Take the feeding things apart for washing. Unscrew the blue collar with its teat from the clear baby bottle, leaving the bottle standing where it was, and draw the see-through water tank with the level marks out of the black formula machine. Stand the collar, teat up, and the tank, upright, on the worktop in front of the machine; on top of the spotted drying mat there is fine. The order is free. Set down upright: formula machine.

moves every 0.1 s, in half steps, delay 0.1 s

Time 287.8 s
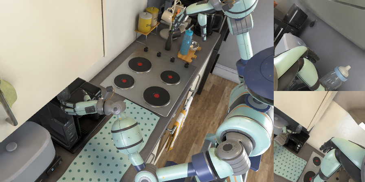C546 R561606430500600501413499550096t515488623i521606624m504606625r487607622e626608464 L445686413433525570572500569090t515506624i521401625m504401625r488400622e534725342

hold
hold
L506496496
hold
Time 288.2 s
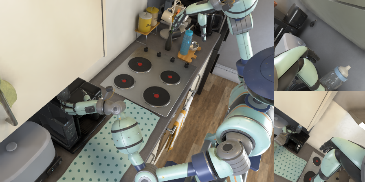C546 R561606431500600501413499550096t515488623i521606624m504606625r487607622e626608464 L444686413433525570572500569090t515506624i521401625m504401625r488400622e534724342

L504496495
hold
hold
L492502509t500498500i500502500m500502500r500502500
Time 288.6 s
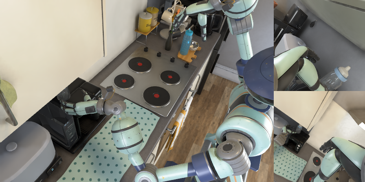C546 R561606430500600501413499550096t515488623i521606624m504606625r487607622e626608464 L445685413433525570572500569090t515506624i521401625m504401625r488400622e534724341

L482506523i500501500m500501500r500504500
L471512533t500487502i500507501m500504500r500504500e491482546
L463516541t500499500i500501500m500501500r500501500
L464516539t500495500i500503500m500502500r500501500
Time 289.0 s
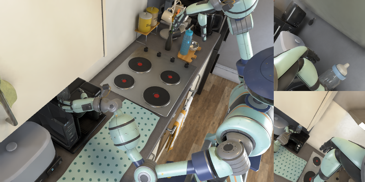C546 R561606430500600501413499550096t515488623i521606624m504606625r487607622e626608464 L439688418433525570572500569080t515500625i521405626m504403625r488404622e533723346

L468514539t500483500i500509501m500506500
L472512536t500501500i500501500m500501500
L475508533t500506499i500498499
L478504526i500494499
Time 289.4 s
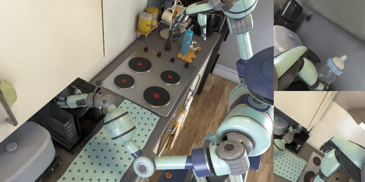C546 R561606430500600501413499550096t515488623i521606624m504606625r487607622e626608465 L431691427433525570573500569070t515493626i521409626m504406625r488404622e532720355

L483504519
L492500509
Le496482520
hold
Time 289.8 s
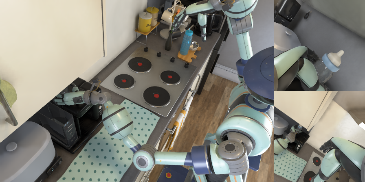C546 R561606431500600501413499550096t515488623i521606624m504606625r487607622e626608465 L428692432433525570573500569082t515502624i521405625m504405625r488404622e532717360

hold
hold
hold
R504504502499502502500t500503501i500497501m500497500r500497500 Lt500496500i500503500m500504500r500504500
R503510503t500504501i500495501m500495500r500495500e492506514 Lt500494500i500505500m500505500r500505500
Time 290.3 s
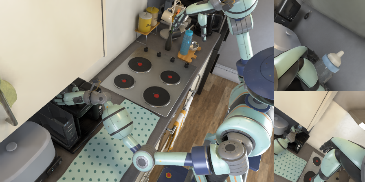C546 R561606430500600501413499550096t515488623i521606624m504606625r487607622e626608464 L428692431433525570572500569082t515502624i521405625m504405625r488404622e531717360

R500516504497504501500t500504501m500495500r500495500 Lt500494500m500505500r500505500
R499522506497508503500t500504501i500495500m500495500r500495500e493508521 Lt500494500i500505500m500505500r500505500
R495532511497510503500t500505500i500496500m500495500r500495500e498510525 Lt500494500i500505500m500505500r500505500
R495536513495510502500t500506501m500499500e502508527 Lt500495500i500505500m500505500r500505500
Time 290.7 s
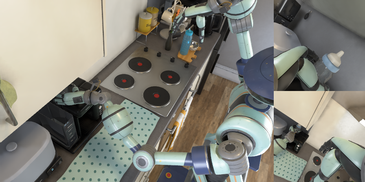C546 R560610432499600500415499553093t515492624i521600625m504601625r488601622e627608468 L428692431433525570572500569071t515496624i521410625m504410625r488410621e531717360

R494540515494512504500t500520502i500490502m500495500e503510529 Lt500495500i500505500m500505500r500505500
R493542517494514504500t500501500i500499500m500498500e503510529 Lt500495500i500505500m500505500r500505500
R493546517494516504500t500507500i500495500m500497500 Lt500495500i500505500m500505500r500505500
R493546517493516506500t500491498i500504499m500501500 Lt500496500i500505500m500505500r500505500
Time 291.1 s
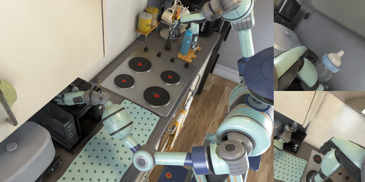C546 R558619435496600496420499561073t515506626i521592627m504596625r488597622e632608473 L428692431433525570573500569058t515490624i521416625m504416625r488416621e531717360

R492550518493514506500 Lt500499500i500501500m499500500r500505500
R492550518494514504500m500501500e485522530 L505496498t501482498i500509499m500504499
R492548518494516504500 L505484498t502465492i500518497m500508498r500504500
R496548516494516504500i500501500 L510472496t504453486i499525495m501513497r500506499
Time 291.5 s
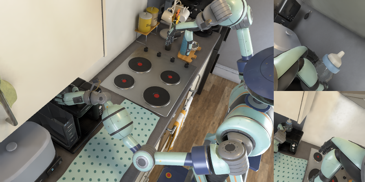C546 R555630439492599492428499569083t515498624i521595626m504597625r488597622e632611480 L428692431433525570572500569056t515489624i521418625m504418625r488420622e531717360

R496548516494514504500 L536466498502504501500t503456486r500507499
R496546516494514504500 L563472501500508500500t503455485i499528494m500516497
R493546517494516504500 L585482504500512500500e507520483
R493546517494516504500 L599490507500514500500
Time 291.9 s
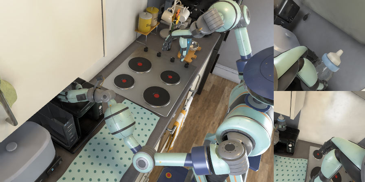C546 R553640443488599489436501577084t515497624i521597626m504597625r488597622e632614486 L435686432435525572574500567052t516486624i520419625m504419625r487420622e531718358

R493544517494514504500 L605494508500516500500r501507499
R495546517493514506500e484524522 L605496510500516500500e513528484
R495546517493514506500 L600496510500516500500
R494548519494516504500 L602496511500516500500
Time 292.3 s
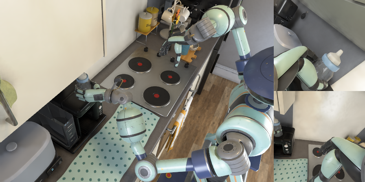C546 R550651446483597486446503584084t515497624i521597626m504597625r488597622e631617490 L456685434443525579581500558052t516486624i520419625m503420625r487421622e534725352

R495546517494516504500 L603500509499518502500e513522490
R494546515494514504500 L602506511497518503500
R492546514494514504500 L601516513496518505500
R493548517494516504500 L599526518495520507500t501455484e519526486
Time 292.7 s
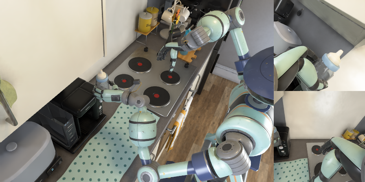C546 R548661450478596484455505589084t515497624i521597626m504597625r488597622e630621494 L478686436453525585588502548052t516486624i520419625m503420625r487421622e538731348

R494548519494516504500 L594540525492522509500
R493546517493514506500 L586550528490522513500
R493546517493514506500 L576562530487522514500
R495546517494514504500 L567566531487522516500e524526475
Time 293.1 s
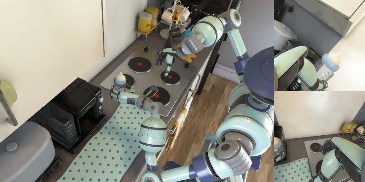C546 R545672454473594482466508594084t515497624i521597626m504597625r488597622e628625497 L498694441464527589593511534052t516486624i520419625m503420625r487421622e543738343

R493544517494516504500 L558572531486522518500
R493546517494516504500 L554578532485522520500
R493546517494514504500 L550578535485520520500e518516484
R493548517494514504500 L552576537485520520500
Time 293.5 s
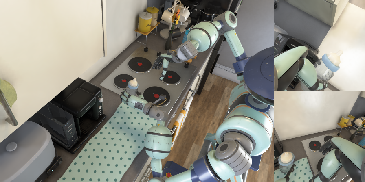C546 R543682458468593481476512596084t515497624i521597626m504597625r488597622e626629500 L511710449475533591595526517052t515486624i520419625m503420625r487421622e549744338

R491548516493516506500 L550572536486520518500
R491548516494516504500 L544566534487518516500
R492542514496514505500 L534548523491514511500
R493536512496512505500 L523530512495508507500e498500506
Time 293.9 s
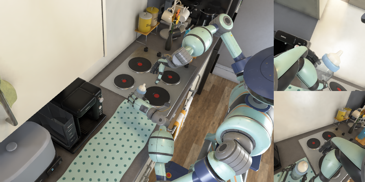C546 R540693462463591480487516598084t515497624i521597626m504597625r488597622e623635503 L521726457483539590592540500052t515486624i520419625m503420625r487421622e554748336

R496530509497508503500 L514514504498504504500
R499522506497506501500 L506504501499502502500
R500516504497506501500
R501510503
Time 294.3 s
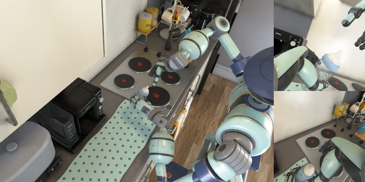C546 R538700465459589481493518598084t515497624i521597626m504597625r488597622e621638504 L524731459485541590590543495052t515486624i520419625m503420625r487421622e554748335

Lt500455484m502515496
hold
hold
hold
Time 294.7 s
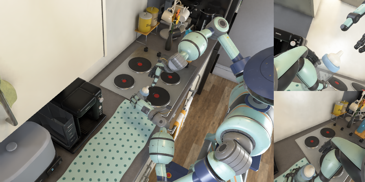C546 R538701465459589481495519598084t515497624i521597626m504597625r488597622e621639505 L524731459485541590590543495052t514486624i520420625m504420625r487420622e554748335

hold
R506498496 Lt504454485i500526495
R506496496
hold
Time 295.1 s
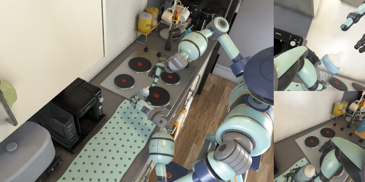C546 R538701465459589481495519598084t515497624i521597626m504597625r488597622e621639505 L524731459485541590590543495052t513487624i521420625m505420625r488420622e554748335

hold
hold
R498514495
R491532492 Lt505454484
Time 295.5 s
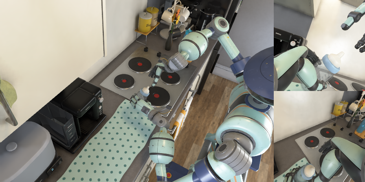C546 R538701465459589481495519598084t515497624i521597626m504597625r488597622e621639505 L524731459485541590590543495052t513487624i521420626m505420625r488420622e554748335

R486546487499502502500
R482552486e460532487
R481550488
R482544490
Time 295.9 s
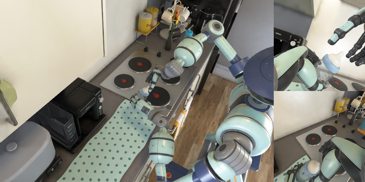C546 R534712463458589481495519598084t515497624i521597626m504597625r488597622e616643503 L524731459485541590590543495052t514487624i521420626m505420625r488420622e554748335

R485536489 Lt506454484i499526494r500507499
R489528491
R494516493
hold
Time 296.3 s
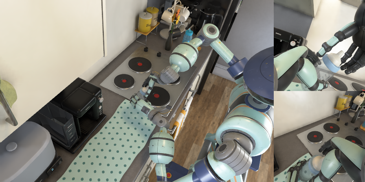C546 R530719461458589481495519598084t515497624i521597626m504597625r488597622e610648501 L524731459485541590590543495052t516486624i521420626m505420625r488421621e554748335

Lm500514497r500507499
hold
R504496500t500503500i500499500m500498500r500498500
R500494500t500506500i500496500m500495500r500495500
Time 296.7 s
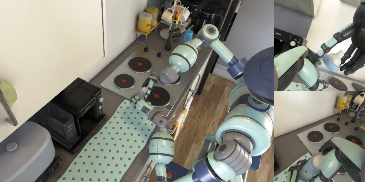C546 R530719461458589481495519598084t515497624i521597626m504597625r488597622e610648501 L524731459485541590590543495052t516486624i521420626m504420625r488421621e554748335

R498490499t500506500
Rt500506500i500496500m500495500r500495500
R503496499t500506500i500496500m500495500r500495500
Rt500506500i500496500m500495500r500495500
